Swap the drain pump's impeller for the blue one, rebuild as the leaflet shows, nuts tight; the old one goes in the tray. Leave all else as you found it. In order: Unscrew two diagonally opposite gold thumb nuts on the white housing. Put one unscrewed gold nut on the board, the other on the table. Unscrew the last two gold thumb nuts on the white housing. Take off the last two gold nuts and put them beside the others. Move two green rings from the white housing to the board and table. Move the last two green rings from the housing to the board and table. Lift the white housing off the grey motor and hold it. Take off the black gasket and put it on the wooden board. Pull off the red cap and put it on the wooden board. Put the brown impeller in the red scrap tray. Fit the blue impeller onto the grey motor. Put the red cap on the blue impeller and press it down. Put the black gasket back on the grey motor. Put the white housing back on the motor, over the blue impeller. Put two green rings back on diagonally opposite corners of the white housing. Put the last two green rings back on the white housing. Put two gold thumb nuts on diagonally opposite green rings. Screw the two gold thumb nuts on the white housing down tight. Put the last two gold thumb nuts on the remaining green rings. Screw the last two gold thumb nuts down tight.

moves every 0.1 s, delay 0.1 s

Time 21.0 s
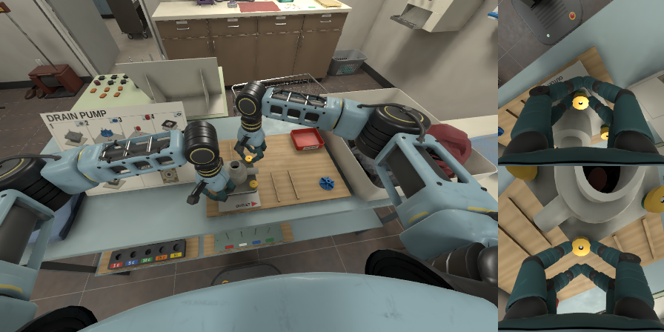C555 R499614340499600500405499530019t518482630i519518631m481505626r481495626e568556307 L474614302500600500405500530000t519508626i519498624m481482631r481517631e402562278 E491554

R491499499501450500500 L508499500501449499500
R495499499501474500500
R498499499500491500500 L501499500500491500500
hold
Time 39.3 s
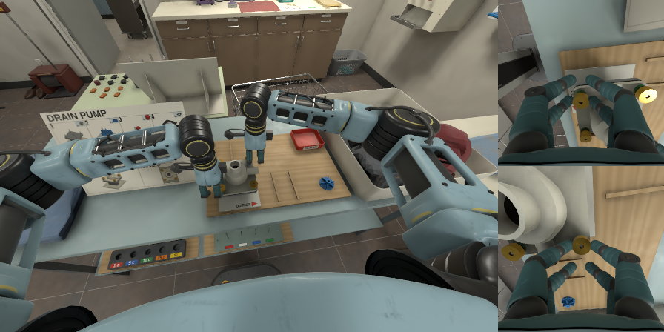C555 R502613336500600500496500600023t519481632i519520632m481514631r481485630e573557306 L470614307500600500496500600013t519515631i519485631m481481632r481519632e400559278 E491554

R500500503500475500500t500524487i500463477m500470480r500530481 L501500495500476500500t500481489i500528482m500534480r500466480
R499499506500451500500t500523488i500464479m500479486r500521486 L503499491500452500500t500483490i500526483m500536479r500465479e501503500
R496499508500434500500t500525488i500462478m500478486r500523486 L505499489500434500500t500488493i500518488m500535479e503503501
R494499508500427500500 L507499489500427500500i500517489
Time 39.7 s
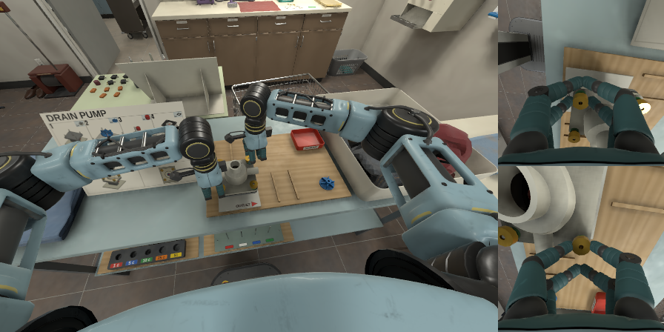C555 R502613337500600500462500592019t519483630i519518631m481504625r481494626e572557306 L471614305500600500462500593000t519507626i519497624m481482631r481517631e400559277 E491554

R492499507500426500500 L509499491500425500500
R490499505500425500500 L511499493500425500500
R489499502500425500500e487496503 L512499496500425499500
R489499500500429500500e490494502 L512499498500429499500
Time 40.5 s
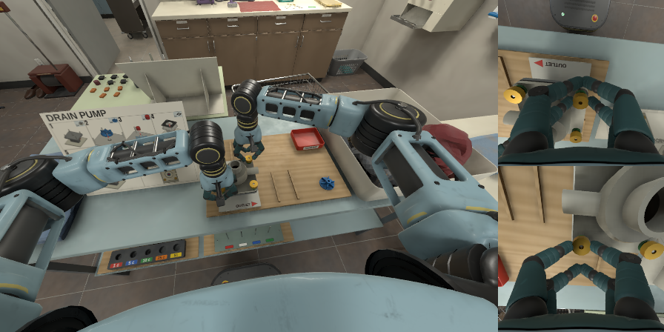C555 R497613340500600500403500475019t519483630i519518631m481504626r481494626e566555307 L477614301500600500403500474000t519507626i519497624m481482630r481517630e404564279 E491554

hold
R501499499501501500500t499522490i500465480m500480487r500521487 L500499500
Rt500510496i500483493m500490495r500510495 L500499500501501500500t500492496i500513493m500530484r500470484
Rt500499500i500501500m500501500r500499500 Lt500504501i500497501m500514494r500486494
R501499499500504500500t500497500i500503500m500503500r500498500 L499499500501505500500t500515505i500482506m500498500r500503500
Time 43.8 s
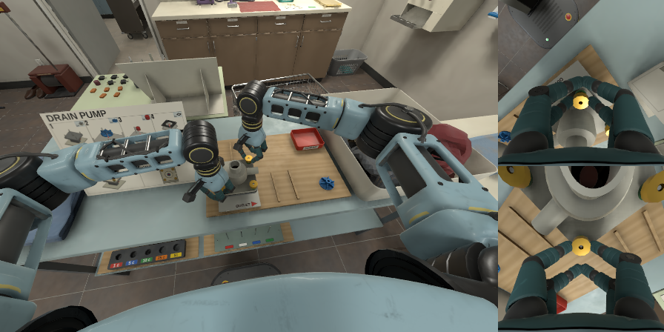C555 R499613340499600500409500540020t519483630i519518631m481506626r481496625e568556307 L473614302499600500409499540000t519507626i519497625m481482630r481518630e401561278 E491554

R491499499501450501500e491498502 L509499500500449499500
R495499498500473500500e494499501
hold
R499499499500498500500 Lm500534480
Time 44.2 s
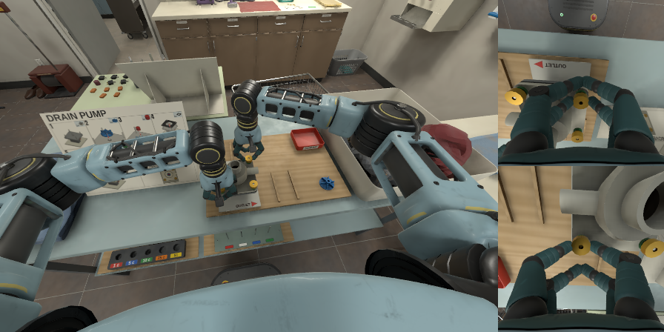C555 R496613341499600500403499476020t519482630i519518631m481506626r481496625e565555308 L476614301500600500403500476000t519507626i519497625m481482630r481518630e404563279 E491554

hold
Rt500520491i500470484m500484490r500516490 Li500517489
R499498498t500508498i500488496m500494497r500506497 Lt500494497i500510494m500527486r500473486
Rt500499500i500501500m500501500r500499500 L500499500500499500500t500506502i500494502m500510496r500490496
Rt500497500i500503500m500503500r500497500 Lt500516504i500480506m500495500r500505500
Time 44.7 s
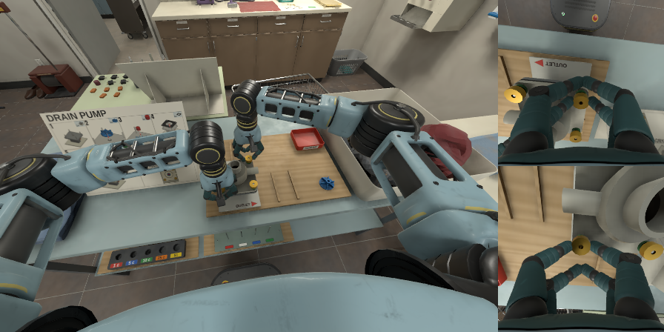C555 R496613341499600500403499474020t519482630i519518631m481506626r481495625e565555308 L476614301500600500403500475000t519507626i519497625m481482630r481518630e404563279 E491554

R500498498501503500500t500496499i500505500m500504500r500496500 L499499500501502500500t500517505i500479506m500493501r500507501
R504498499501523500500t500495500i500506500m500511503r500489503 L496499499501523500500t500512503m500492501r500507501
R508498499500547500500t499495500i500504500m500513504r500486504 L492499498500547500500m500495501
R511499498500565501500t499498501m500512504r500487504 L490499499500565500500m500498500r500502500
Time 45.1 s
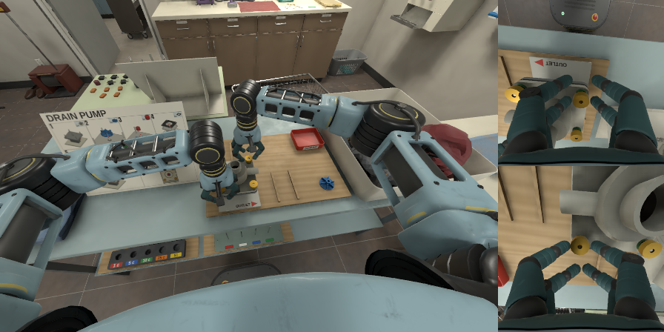C555 R496613340499600500402499481030t519477630i519523631m481511627r481490626e566555307 L476613302500600501402500480029t519524631i519478631m481476631r481524631e404563279 E491554

R511499496500572501500m500508502r500491503e510503498 L489498502500572500500
R511500493500574500500m500505501r500494502e510501498 L490499505500574500500m500501500r500499500
R509499491499575500500m500503501e509501498 L492499506500575501500
R508500489499575500500e508503498 L494500508500575501500
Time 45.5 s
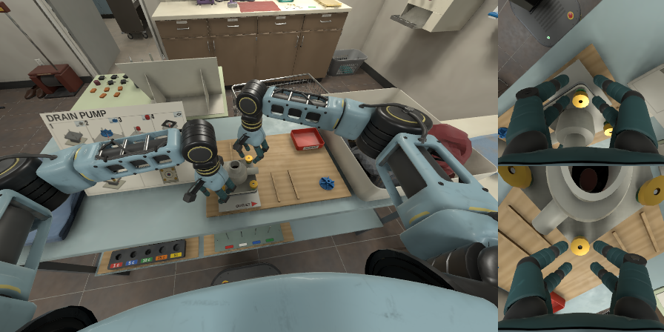C555 R500613339499600501419499558034t518475631i519525631m481523630r481477630e569556307 L472613303501600500418501557033t519525631i519476631m481474631r481526631e400561277 E491554

R505500488499572500500e506504498 L496500509501573501500
R503500491500552500500m500501500 L498500507501553500500
R501499495500529500500
L499499501500510500500
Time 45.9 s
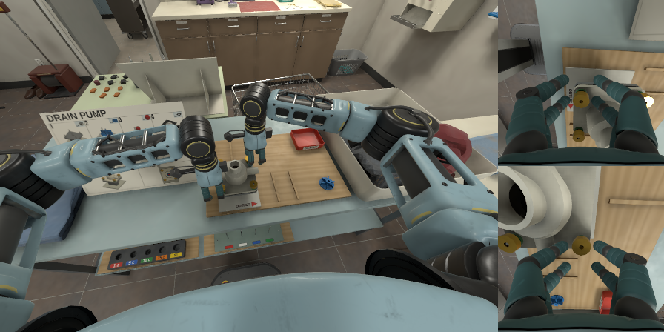C555 R502613336500600501488499599034t518475631i519525631m481525631r481476631e572557306 L471613306500600500487500599033t519525631i519475631m481475631r481525631e400558278 E491554

hold
hold
hold
R501500499500499500500t500505500i500496500m500495500r500505500 L500500499t500495500i500504500m500505500r500495500
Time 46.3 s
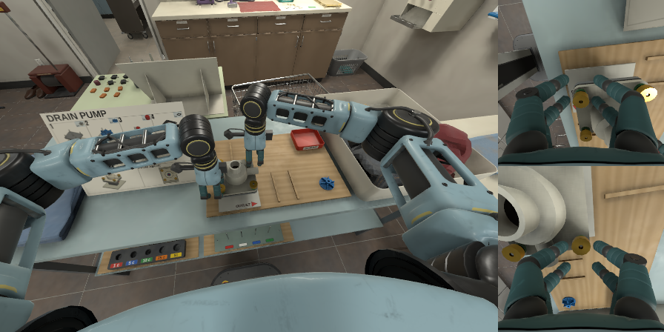C555 R502613336500600501497499600034t518475631i519525631m481525631r481476631e572558306 L471613307500600500496500600033t519525631i519475631m481475631r481525631e400558278 E491554

R501501499t500512500i500489500m500488500r500512500 L499500499t500488500i500512500m500512500r500488500
Rt500512500i500489500m500488500r500512500 L499501499500499500500t500488500m500512500r500488500
R500500500500499500500t500505500i500494500m500495500r500505500 L499500499t500498499i500503499m500504499r500497499
R500500500t500508496i500486494m500489495r500511495 Lt500495496i500511494m500515493r500485493
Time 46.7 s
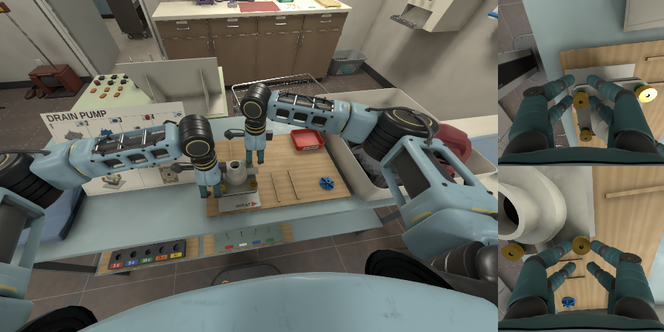C555 R502613336500600501496499600023t518482632i519520632m481515631r481486631e572558306 L470614307500600500496500600013t519514631i519485631m481481632r481520632e400558278 E491554

R500500501500495500500t500518491i500471486m500478487r500522487 L500500499500496501500t500487492i500522487m500528485r500472485
R499500503501475500500t500525486i500463478m500470480r500530480 L501500496500475501500t500480489i500530481m500537478r500463478
R498499506501452500500i500465479m500478485r500522485 L502499492501451500500t500486492i500522486m500536478
R496499508501434500500t500527487i500462478m500477485r500523485 L505499490501434500500t500489494i500517489e501505500
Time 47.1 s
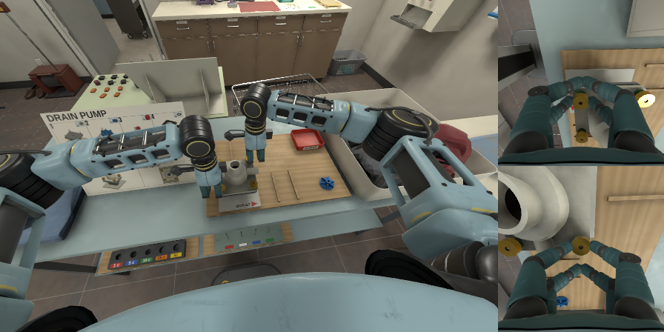C555 R502613337500600501480499598020t518483630i519518631m481505626r481495626e572558306 L470614306499600500481500598000t519507626i519497624m481482631r481518630e400558278 E491554

R494499508500427500500 L508499490501427499500i500516490e503505501
R491499507500425500500 L510499492500425499500e506505503
R490499505500425500500 L511499494500424499500
R488499502500425500500e487495503 L512500497500424500500
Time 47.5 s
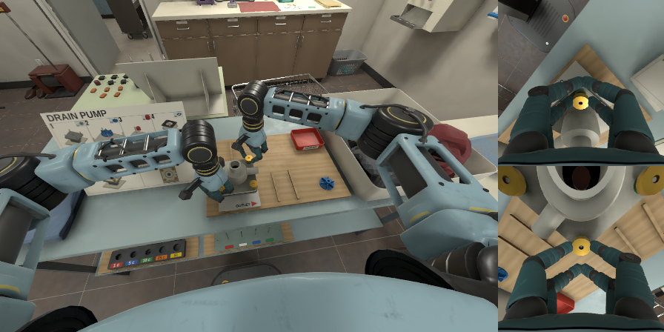C555 R500613340499600501413499549020t518483630i519518631m481505626r481495626e570557307 L473614302500600500413500550000t519507626i519497624m481482631r481518630e401560278 E491554

R488499501500429500500e489495502 L512500499500428500500
R491499499500450500500 L508499501501449500500
R495499499500474500500 L504499501501473499500
hold
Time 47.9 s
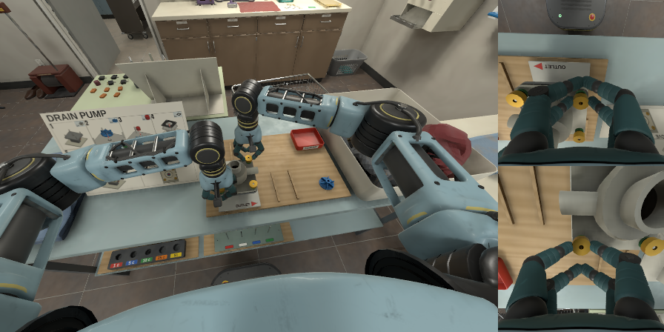C555 R497613341499600500403499478020t518483630i519518631m481505626r481495626e566555308 L476614301499600500402499478000t519507626i519497624m481482631r481518630e404563279 E491554

hold
L499499501500499500500
hold
hold
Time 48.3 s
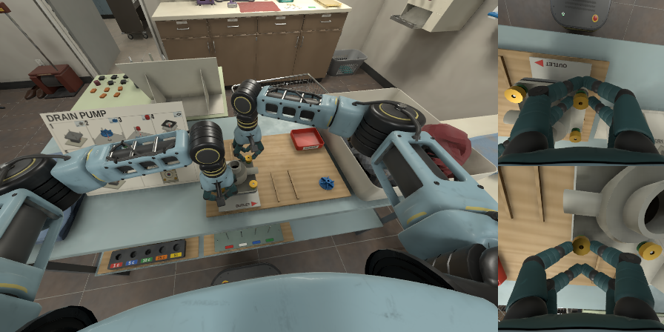C555 R496613341499600500403499474020t518483630i519518631m481505626r481495626e565555308 L476614301500600500403500474000t519507626i519497624m481482631r481518630e404563279 E491554

R498499499t501521491i500468483m500481489r500519488 L499499502m500535479
R497499499501500499500t500508497i500487495m500492496r500508496 L498499503t500494497i500509495m500528485r500472485
Rt500499500i500501500m500501500r500499500 Lt500506503i500493503m500510496r500490496
R499499499500505499500t500498500i500503500m500503500r500497500 L497499503501504500500t500516505i500480507m500495500r500505500
R503499500500526500500t500497500i500506500m500504500r500496500 L494499502501525500500t500516504i500479506m500493500r500507500
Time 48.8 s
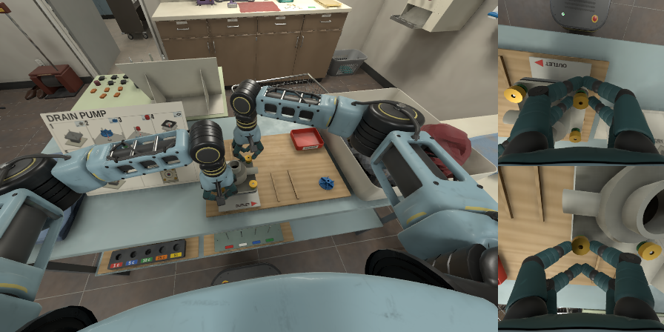C555 R496613341499600501404500474022t518481631i519519631m481506627r481494627e564555308 L476614302500600500403500474000t519509627i519496625m481481631r481518631e404563280 E491554

R507499500500549500500t500495500i500507500m500511502r500488502 L490499501501549500500m500493500r500507500
R511499498500566500500t500494500i500504500m500513503r500486503e510502498 L489499500500566500500t500505501r500505501
R512499494500573500500m500512503r500487503e510503498 L489499501500573500500m500499501r500502501
R511500492500575500500t501500500m500509503r500491503e510502498 L491499504500574500500m500501500
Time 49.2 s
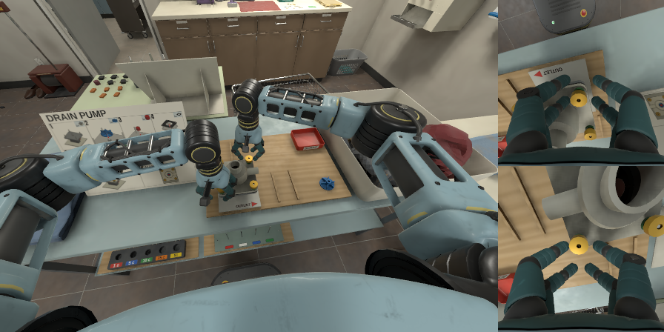C555 R498613340500600501402500519034t518475631i519525631m481515628r481485628e567556307 L474613302500600500402500519031t519524631i519477631m481474631r481525631e402562278 E491554

R509500491500575500500e511503497 L493499507500575500500r500499500
R507500490500575500500t500502500r500497501e510504497 L494499509500575501500
R505499489500571500500e506505498 L495499510501571501500
R503499491500550500500m500501500e503503499 L497500506501550501500
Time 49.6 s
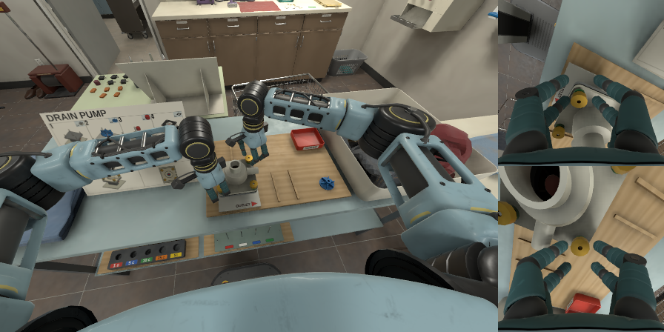C555 R501613338500600501453499589034t519475631i519525631m481524631r481476631e571557306 L471613305501600500453500588033t519525631i519476631m481475631r481525631e400559277 E491554

R501499495500526500500r500499500 L499500503501526500500
hold
hold
L500499499500500500500
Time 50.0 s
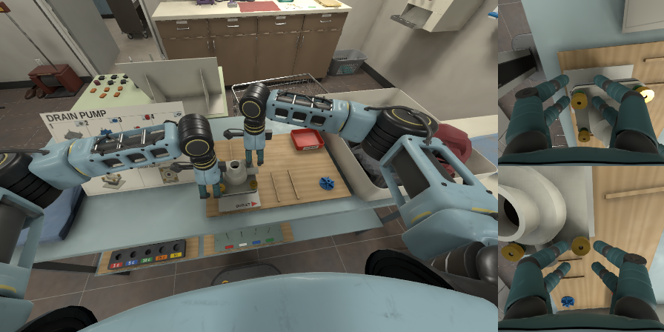C555 R501613336501600501496499600034t518475631i519525631m481525631r481475631e572557306 L470613307500600500496500600033t519525631i519475631m481475631r481525631e400558277 E491554

hold
Rt500506500i500494500m500494500r500506500 Lt500494500i500505500m500506500r500494500
R501500499501500501500t500512500i500488500m500488500r500512500 L501500498t500488500i500511500m500512500r500488500
R502501499t500512500i500488500m500488500r500512500 L501500497499500500500t500487500i500511500r500488500
Rt500501499i500498499m500498499r500502499 L501500497t500494500i500510501m500498500r500494500
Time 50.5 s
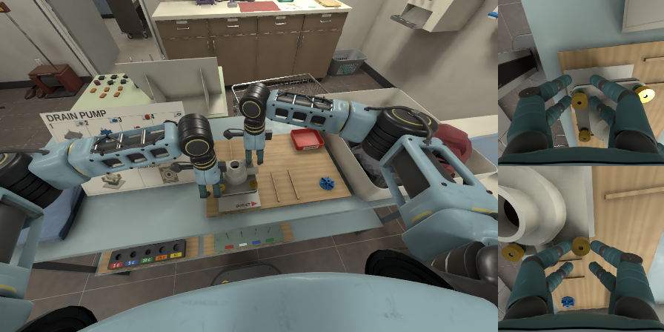C555 R501613336500600501496499600023t518481632i519520631m481518631r481482631e572557306 L470613307500600500496500600019t519517631i519482631m481479632r481519631e400558278 E491554

Rt500509495i500483492m500487493r500513493 Lt500496499i500504500m500497499r500499499
Rt500519490i500469483m500475485r500524485 Lt500497499i500502499m500507498r500493498
R501500500500496500500t500524488i500464479m500470481r500530481 L501500498500496501500t500489495i500513493m500521493r500480492
R500500502500475500500i500466481m500479487r500521487 L501500494500475501500t500482491i500525486m500533485r500468484
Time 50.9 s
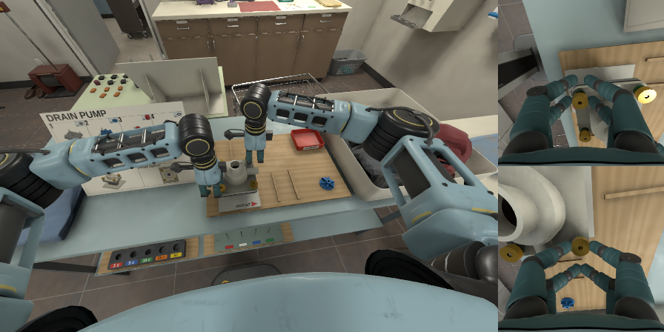C555 R502613336500600501496499600020t518481630i519518630m481505626r481494625e573558306 L470613307500600499495501600006t519511630i519488630m481480631r481518632e400558277 E491554

R499500506500452500500t500526488i500464479m500478486r500522487 L503500491500452500500t500479487i500531479m500540476r500460475
R496499509500434500500 L505500489500434500500i500526482r500460475e502506500
R494499509500427499500t500525488 L507500489500427500500t500483490e503505501
R492499507501425499500 L509500491500425500500
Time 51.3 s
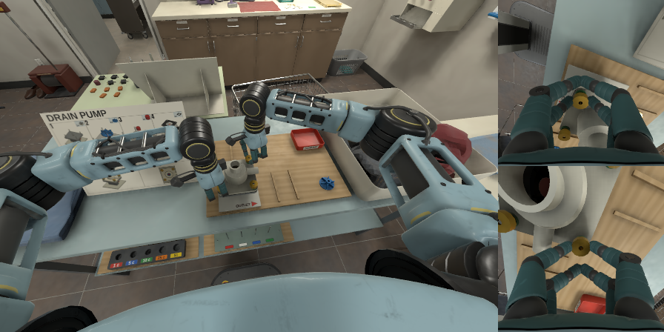C555 R501613338499600501443499582019t518482630i519518630m481505626r481495626e571557306 L471613304500600500443500582000t519505627i519495627m481482631r481517632e400559277 E491554

R490499505501425500500e488494503 L510500493500425500500
R489499503500425500500e487495503 L512500496500425500500
R489499501500429500500e487495503 L512500498500429500500
R492499500500450500500 L508500500500450500500
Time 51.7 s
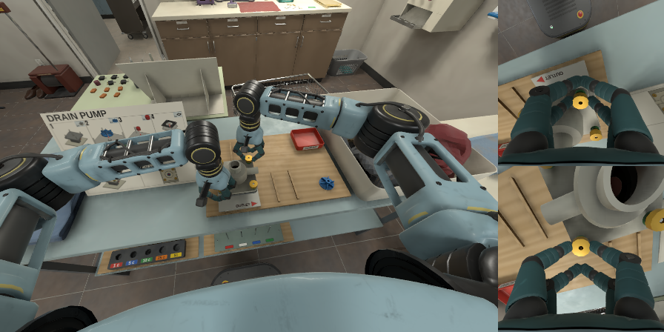C555 R498613341499600500400499507019t518482630i519518630m481505626r481495626e567556307 L475613302500600500400500507000t519505627i519495627m481482631r481517632e402562279 E491554

R496499499501474500500 L504500500500474500500
hold
hold
hold
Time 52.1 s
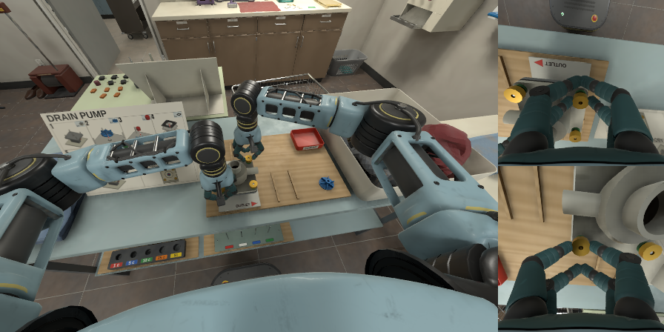C555 R496613341499600501403499474019t519482630i519518630m481505626r481495626e565555308 L476614302500600500403500474000t519505627i519495627m481482631r481517632e404563280 E491554

R499500501t500519492i500471486m500483490r500517490 L499500501500500499500t500484491m500539477
R499500502499500499500t500507498i500490497m500494497r500506497 L499501502t500492495i500516490m500530485r500470484
Rt500499500i500501500m500501500r500499500 Lt500508501i500497500m500510496r500490495
R499500501499504500500t500497500i500503500m500503500r500497500 L498501501501504500500t500519503i500482503m500495499r500506499
R503500501500525500500t500495500i500505500m500504500r500495500 L495501501501524500500t500518503i500480504m500493500r500508499
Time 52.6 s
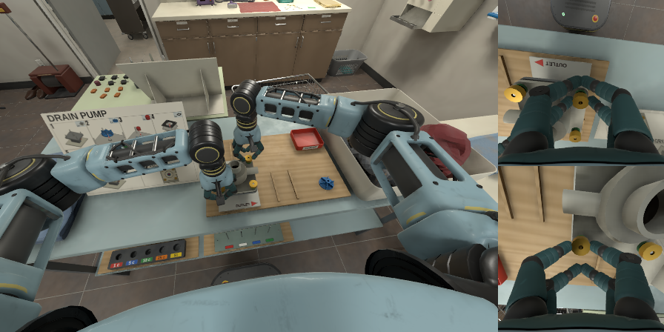C555 R496613341500600500403500474022t519481630i519519631m481506627r481494627e564555308 L476614302501600500403500474000t519507628i519495627m481481631r481518632e404563280 E491554

R507500500500549500500t500494501i500506500m500512503r500488503 L491500501500548500500m500493500r500508500
R510500498500567500500t500494500i500504500m500514503r500486503 L489499501500566500500t500505501r500505500
R511499496501573500500t500499500m500513503r500488503e510503498 L489499501500573500500m500499500r500502500
R511499493500574500500t500501500m500508502r500492502e511501498 L490499504501575500500
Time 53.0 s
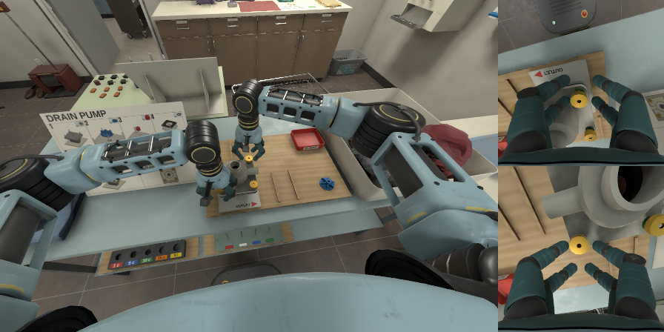C555 R498613341500600500402500519034t519474631i519524631m481516629r481484629e567556307 L474614302501600500402501519031t519524631i519476631m481475631r481525631e402562278 E491554

R510499492500575500500m500505502r500495502e510501498 L491500506501575500500r500499500
R507500489500575500500m500503501e508503498 L493499509501575500500
R505500489500571500500e507504498 L495499510500571501500
R503499491500550500500r500499500 L497499507500550501500
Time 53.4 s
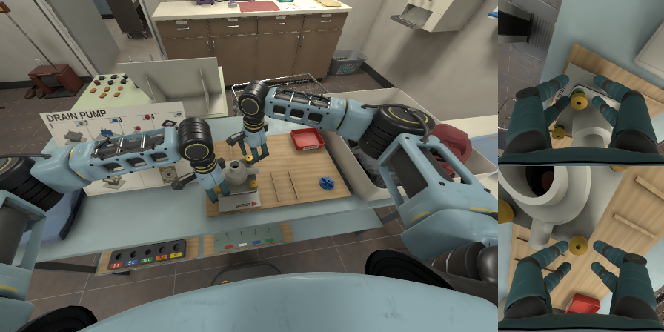C555 R501613339500600501454499589034t519475631i519525631m481524631r481476631e570557306 L470614305501600500453501588033t519525631i519475631m481475631r481525631e399559277 E491554

R502499495500526500500 L499499502500526500500
R501499498500509500500 L500499500
L500499499501502500500
hold
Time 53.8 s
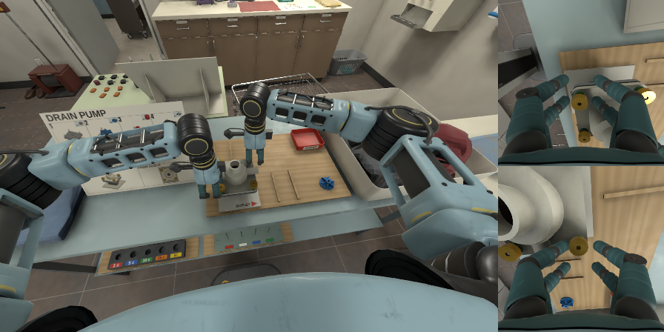C555 R502613337500600501496499600033t519475631i519525631m481525631r481475631e572557306 L470613307501600499495501600033t519525631i519475631m481475631r481525631e399558277 E491554

hold
R500499497t500505500i500495500m500494500r500506500 L502500498t500494500i500506500m500505500r500495500
R501499496t500511500i500489500m500488500r500512500 L503499497t500488500i500512500m500511500r500489500
R501499496t500511500i500489500r500512500 L502499497500500501500t500488500i500512500m500511500r500489500
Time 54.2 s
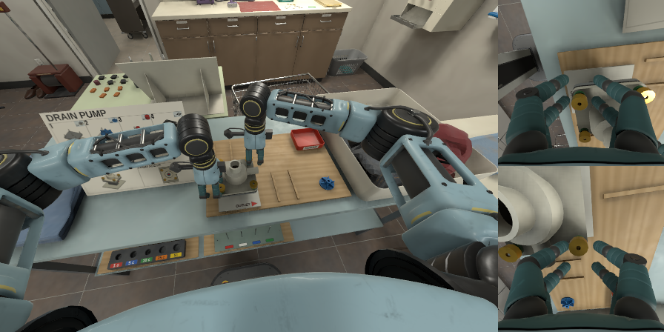C555 R502613337500600501496499600032t519476631i519524631m481524631r481476631e572557306 L470613307500600500496500600031t519524631i519476631m481476631r481524631e400558277 E491554

Rt499500500i500497500m500498500r500502500 Lt500495500i500505500m500502500r500490500
Rt500503498i500493497m500496498r500504498 Lt500496500i500505500m500497500r500501500
R500500500500495500500t500508496i500485494m500490495r500509495 L501500498500496500500t500498498i500504498m500507497r500493497
R499500502500475500500t500512495i500482492m500486493r500514493 L502500494500475500500t500493497i500511495m500515495r500487494
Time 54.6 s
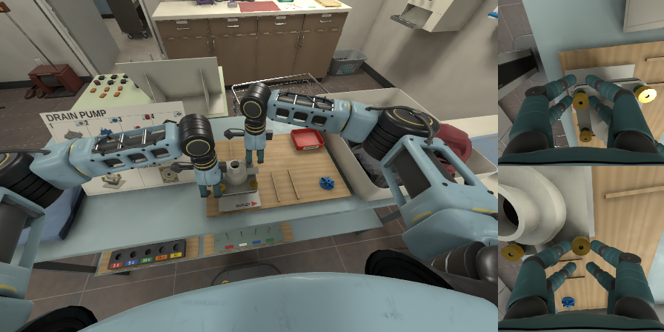C555 R502613336500600501496499600024t518480631i519520632m481515631r481485631e572557306 L470613307500600500496500600011t519513631i519486631m481479632r481519632e400558278 E491554

R498499505500451500500 L503499491500451500500t500490495i500516492m500522492r500480492e501502500
R496499507500434500500t500514495i500480492m500492496r500509496 L505499489500434500500t500491496i500514493m500522492r500479491e501503500
R494499508500427500500t500513496 L507499489501427500500m500521492
R492499507500425500500 L509499491501426500500t500495498i500508496
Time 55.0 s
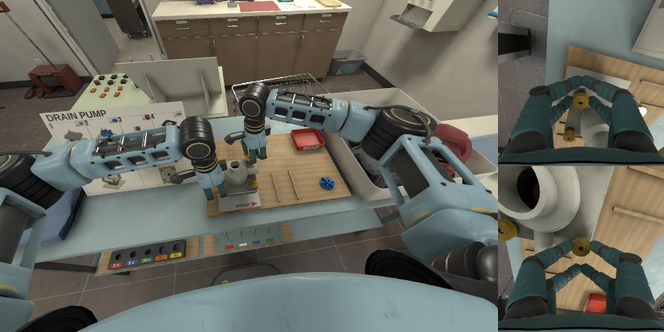C555 R501613338500600501453500588021t519482630i519519631m481506626r481494626e571557306 L471614304500600500452500588000t519507628i519495627m481481631r481518631e400559277 E491554

R491499505500425500500 L510499493500425499500
R490499503500425500500e487496503 L512499496500425499500
R489499501500429500500e487495503 L512499499500429499500
R492498500500450500500 L509499500500450500500
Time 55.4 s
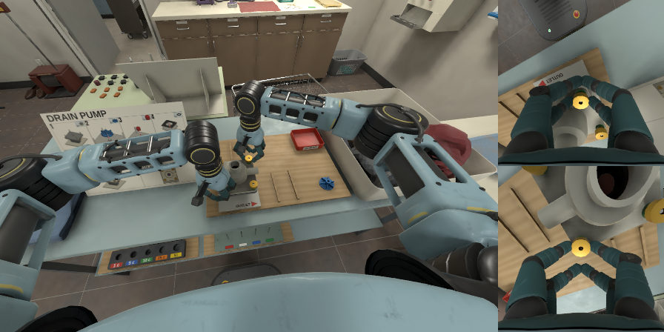C555 R498613340500600500402500518021t519482630i519518631m481506626r481494626e567556307 L474614302500600500402500518000t519507628i519495627m481482631r481518631e402562278 E491554

R496498499500474500500 L504498499500474500500
R499496499 L501497499
R500495499 L500495499
R500493499t500509497i500486495m500499500r500501500 L500493499
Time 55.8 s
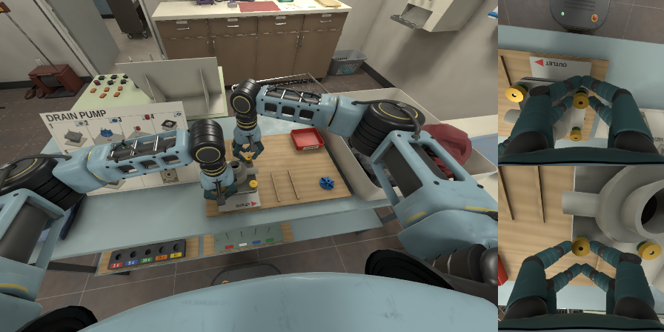C555 R496613340500600499403500474021t519481631i519518631m481506626r481494626e565555308 L476613302500600500403500474000t519507628i519495627m481482631r481518631e404563279 E491554

R500491499t500508498i500488496m500500501r500499501 L500492499
R500490499m500500501 L501490499
R500489499t500508498 L501490499e500492502
L500492499
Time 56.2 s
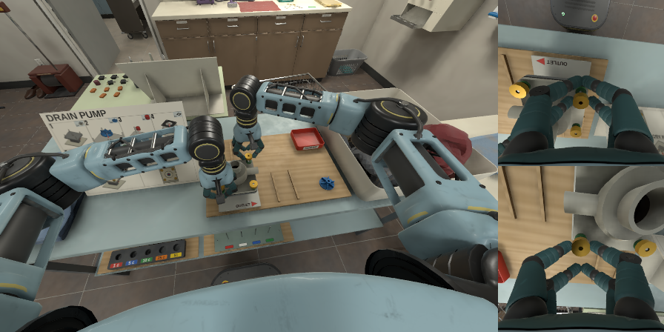C555 R496610340500600500403500474021t519481631i519519631m481507627r481493628e565554308 L476610302500600500403500475000t519507628i519495627m481482631r481518631e404562279 E491554

R500495499t500509497i500487495m500498499r500502499
Rt500510496i500485494m500496498r500504498 L500498499
Rt500511496i500484494m500495498r500505498
Rm500496498
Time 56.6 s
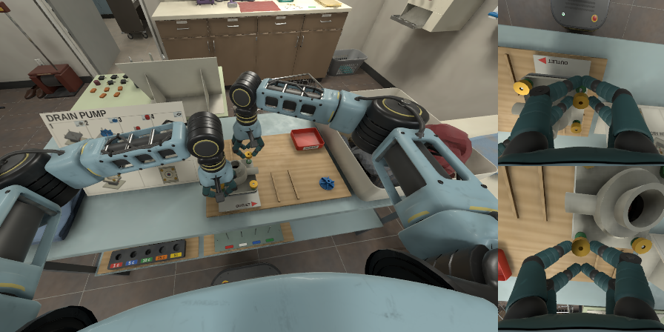C555 R496608340500600500403500475021t519481631i519519631m481507627r481493627e565553308 L477609302500600500403500475000t519507628i519495627m481482631r481518631e404561280 E491554

Rt500510497
hold
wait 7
R503494498 L497494498
R508489496 L492489497
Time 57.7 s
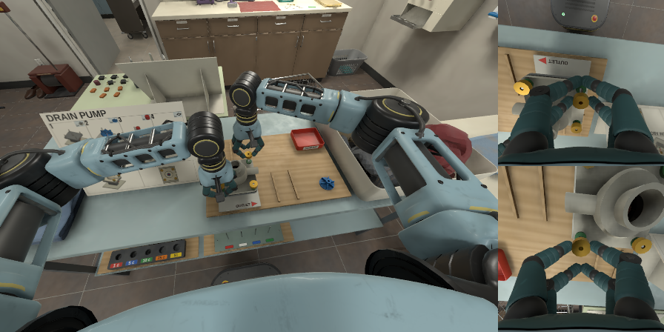C555 R496608340500600500403500475021t519482631i519519631m481506627r481494627e565553308 L477609302500600500403500475000t519507628i519495627m481482631r481518631e404561280 E491554

R518488494500501500500 L479488494500501500500
R529491493500502500500 L467492490500502500500
R541498492500503500500 L454500487500502500500
R549503491500503500500t500511496i500481492m500494497r500505497 L447507485500503500500
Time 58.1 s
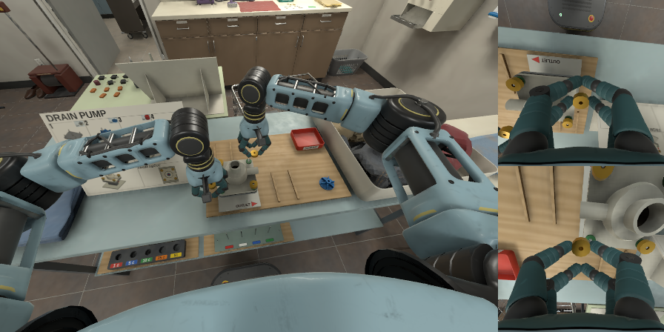C555 R503605339500600500403500476021t519482631i519519631m481506627r481494627e570552307 L469605300500600500403500476000t519507628i519495627m481482631r481518631e399559277 E491554

R555508491500503500500t500512496i500480492m500493497r500507497e548502481 L442512485
R557512491e547502478 L440514485500503501500
R558518491499503500500r500507497e545503475 L440516485500503501500
R557522491 L441519485
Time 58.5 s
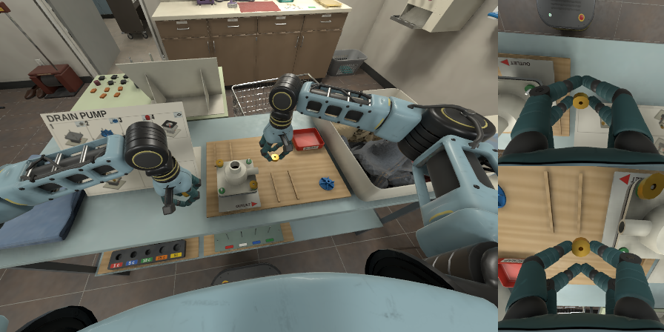C555 R522608336499600501402499479021t519482631i519518631m481506627r481494627e587553301 L449610295501600501402501479000t519507628i519495627m481482631r481518631e384559261 E491554

R556525491499503499500 L444522485499502501500
R553527492500503499500 L445527486499502501500
R548531491500503499500 L449533487500503501500
R542535492 L453538488500503501500
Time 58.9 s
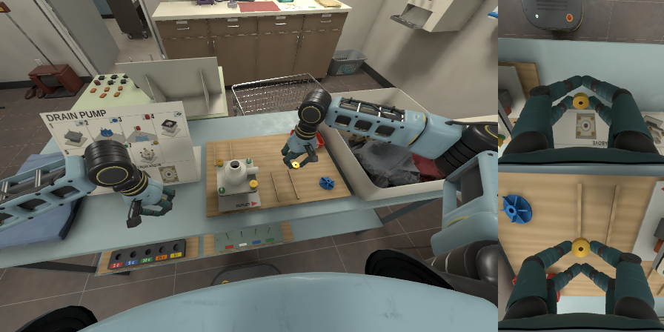C555 R540617334499600500402499482021t519482631i519518631m481506627r481494627e601555291 L430618291501600500402501482000t519507628i519495627m481482631r481518631e374557242 E491554

R532537493500502500500 L462541490
R523537495 L471540492
R513531497500501500500 L483535495500501500500
R507525498 L491528497
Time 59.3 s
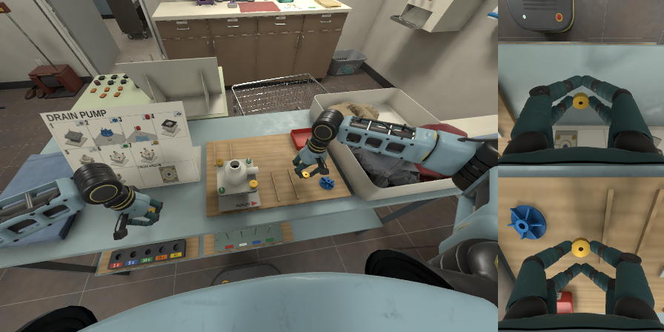C555 R551630332499600500401499484020t519482631i519518631m481506627r481494627e608557284 L417632288500600500401500484000t519507628i519495627m481482631r481518631e371557231 E491554

R503517498 L496520498
R501512498 L499513499
L500507499
R500503499
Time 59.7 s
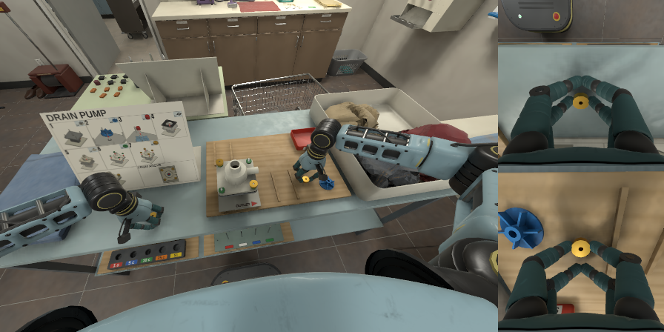C555 R552636332499600500401499485020t519482631i519518631m481506627r481494627e608560283 L415639287501600500401501485000t519507628i519495627m481482631r481518631e371558230 E491554

hold
hold
hold
hold
L500499500
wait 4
